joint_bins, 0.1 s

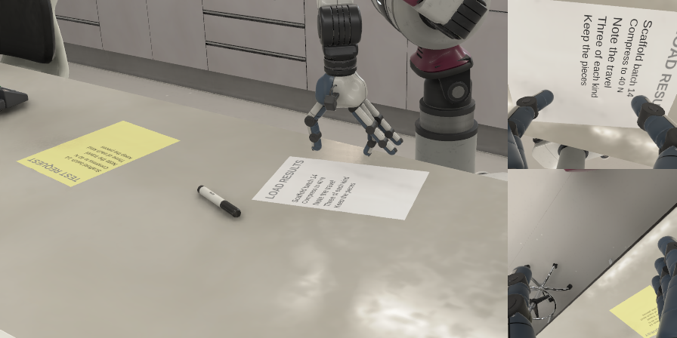R joints 152 8 73 85 -40 -89 -22, 459 29 285, 0 0 -100, 0 100 0, 126, tips 0 -75 145, 23 74 147, 0 74 147, -23 74 147. L joints 138 -1 -67 102 54 -65 65, 427 558 91, -1 0 -100, 87 -49 -1, 82, tips 0 51 145, 23 -101 130, 0 -49 147, -23 -101 130. Torso joints 161. Camera 731 2010 732, -8 -90 -42, -99 12 -6

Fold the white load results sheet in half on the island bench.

128 128 128 128 128 128 128 255 128 128 128 128 128 128 128 128 128 128 128 128 125 129 133 131 132 134 127 167 128 128 128 128 127 128 128 128 128 128 127 128 128
